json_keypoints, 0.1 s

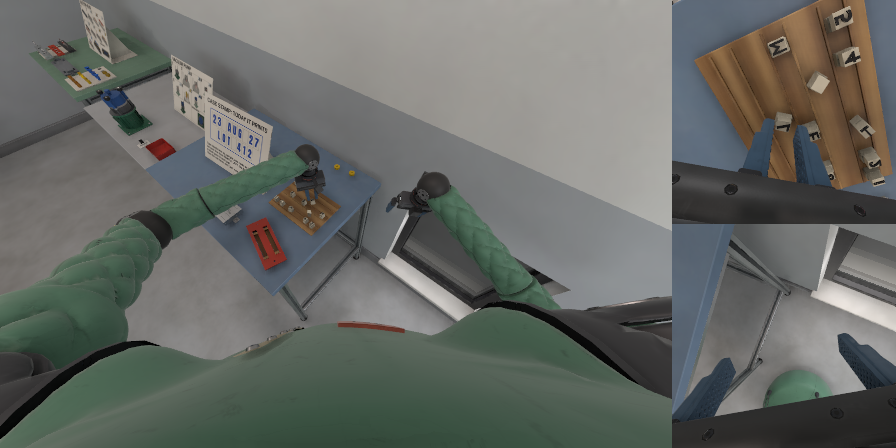R 583 -311 107, 28 8 -96, -18 -97 -14, 110. L 726 31 62, 0 0 -100, -15 99 0, 22. Base. Camera 131 -9 797, 52 -5 -85, -10 -99 0
{"right": {"points": [550.1, -320.5, 221.6, 594.9, -247.2, 115.6, 571.9, -373.9, 97.9]}, "left": {"points": [725.4, 30.4, 181.6, 722.7, 51.6, 61.7, 729.2, 9.9, 61.6]}, "base": [0.0, 0.0, 0.000]}

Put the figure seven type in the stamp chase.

{"left": {"points": [725.6, 30.4, 178.1, 722.8, 51.7, 58.2, 729.4, 10.0, 58.0]}}
